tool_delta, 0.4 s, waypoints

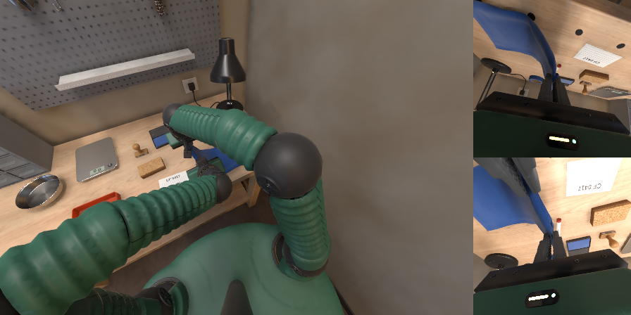R -202 525 405, -18 92 36, -87 2 -50, 7. L -140 524 316, -36 67 65, -87 2 -50, 6. Base. Head -19 57. Camera 1543, 0 84 55, 100 0 0

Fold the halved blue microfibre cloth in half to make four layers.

R494451506501500499499 L497446507500501500499 B500500500
